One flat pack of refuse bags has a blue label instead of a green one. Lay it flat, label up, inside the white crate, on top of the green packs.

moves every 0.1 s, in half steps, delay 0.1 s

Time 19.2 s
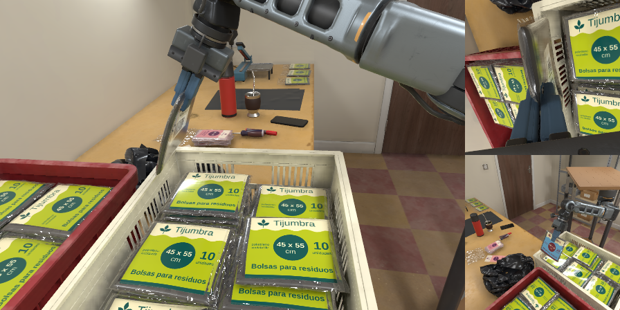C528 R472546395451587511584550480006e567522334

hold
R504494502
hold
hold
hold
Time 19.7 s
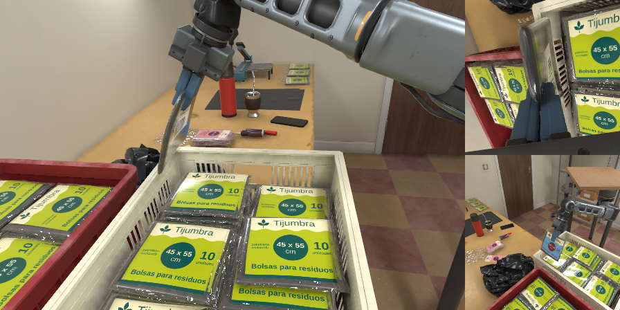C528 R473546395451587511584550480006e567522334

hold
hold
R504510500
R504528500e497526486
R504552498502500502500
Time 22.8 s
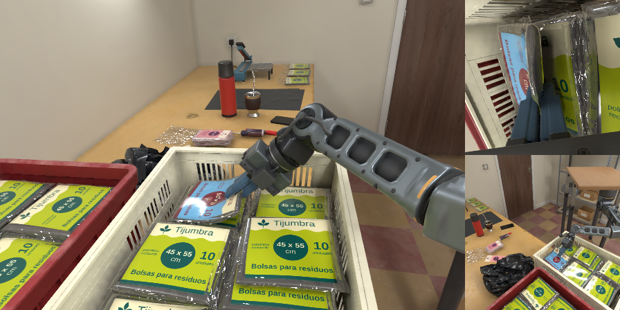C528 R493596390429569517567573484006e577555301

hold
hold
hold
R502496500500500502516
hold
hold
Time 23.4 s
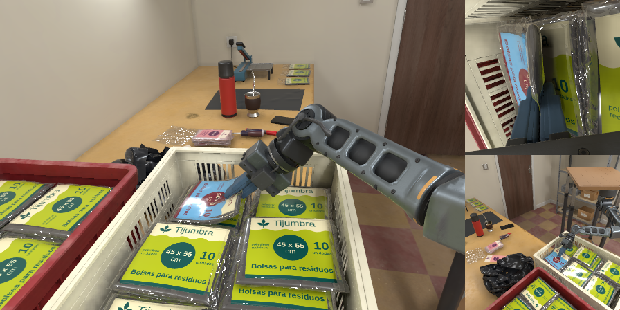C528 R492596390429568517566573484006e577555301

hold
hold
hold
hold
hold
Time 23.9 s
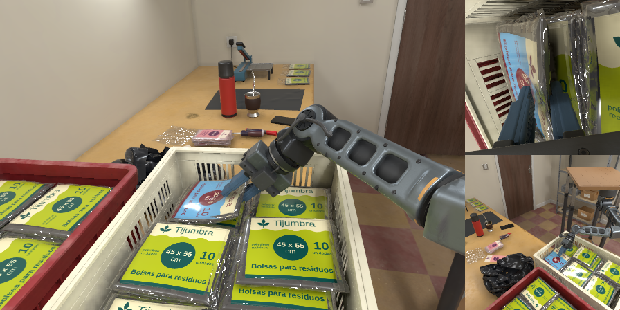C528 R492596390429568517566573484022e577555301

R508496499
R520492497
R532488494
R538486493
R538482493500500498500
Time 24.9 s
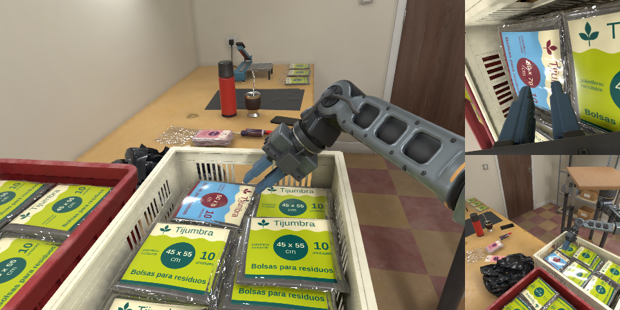C528 R505585387433572516570569483022e580548296

R520396495495500480540
R516400495497500482540
R514416497497500484540
R510438499497500488538
R506462500498500494500
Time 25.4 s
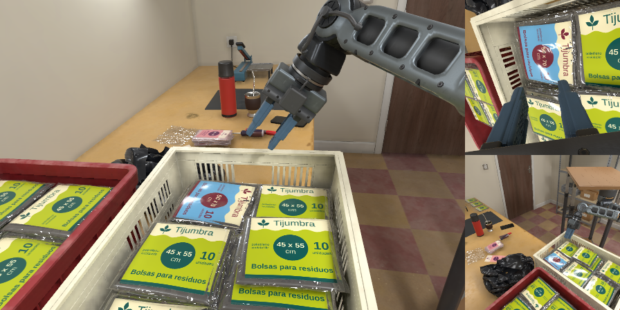C528 R509560386446583513581556481041e581528299

hold
R502494502
hold
hold
hold
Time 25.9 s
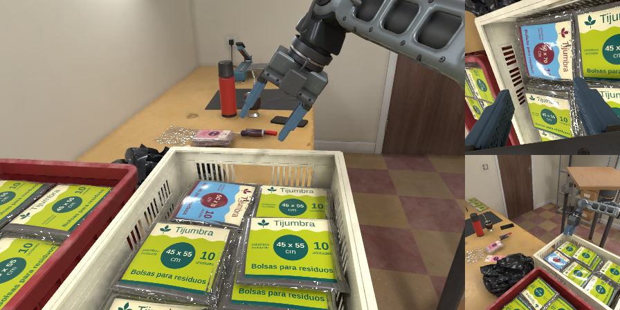C528 R510556386448585512582553480070e581525301

hold
hold
hold
hold
hold
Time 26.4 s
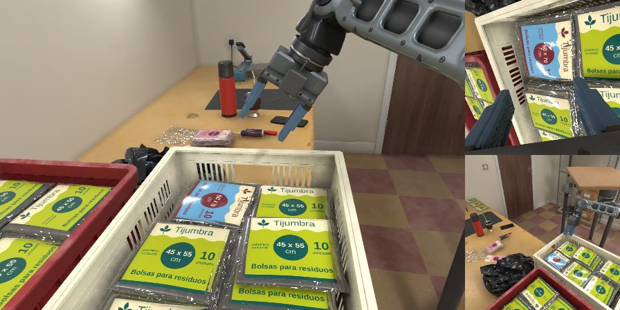C528 R510556386448585512582553480070e581525301

hold
hold
hold
hold
hold
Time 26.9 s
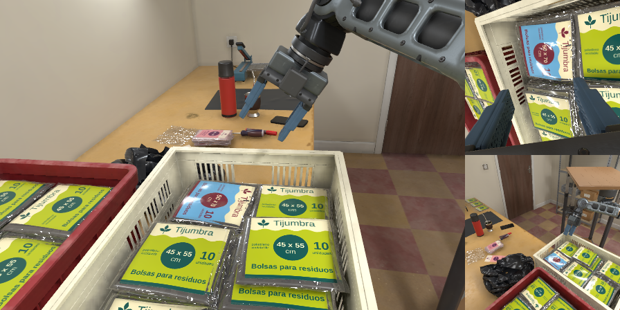C528 R510556386448585512582553480070e581525301

done
